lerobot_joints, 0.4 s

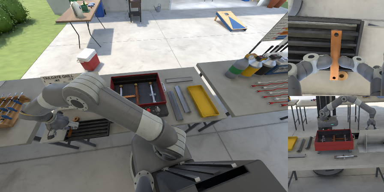R joints -54 48 16 76 -33 68 -28, 345 594 74, -1 -1 -100, 13 99 -1, 10, tips 0 -19 158, 30 104 173, 0 14 161, -30 95 177. Torso joints 655. Base. Head -15 55. Camera 10 139 774, 55 -15 -82, -26 -97 0
{"j1.pos": -54.3, "j2.pos": 48.4, "j3.pos": 16.2, "j4.pos": 76.0, "j5.pos": -32.9, "j6.pos": 68.3, "j7.pos": -28.2, "grip.pos": 6, "thumb_x.pos": 0.0, "thumb_y.pos": -19.2, "thumb_z.pos": 158.4, "index_x.pos": 30.3, "index_y.pos": 104.5, "index_z.pos": 172.5, "middle_x.pos": 0.0, "middle_y.pos": 13.9, "middle_z.pos": 160.6, "ring_x.pos": -30.3, "ring_y.pos": 94.7, "ring_z.pos": 176.6, "t1.pos": 655.5, "forward.pos": 0.0, "left.pos": 0.0, "turn_left.pos": 0.0, "pan.pos": -15.0, "tilt.pos": 55.0}

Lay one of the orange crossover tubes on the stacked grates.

{"j1.pos": -54.4, "j2.pos": 50.8, "j3.pos": 15.9, "j4.pos": 76.5, "j5.pos": -32.4, "j6.pos": 64.6, "j7.pos": -26.5, "grip.pos": 0, "thumb_x.pos": 0.0, "thumb_y.pos": -12.2, "thumb_z.pos": 154.3, "index_x.pos": 30.3, "index_y.pos": 108.0, "index_z.pos": 169.6, "middle_x.pos": 0.0, "middle_y.pos": 3.4, "middle_z.pos": 155.2, "ring_x.pos": -30.3, "ring_y.pos": 94.6, "ring_z.pos": 176.7, "t1.pos": 655.5, "forward.pos": 0.0, "left.pos": 0.0, "turn_left.pos": 0.0, "pan.pos": -15.2, "tilt.pos": 55.0}
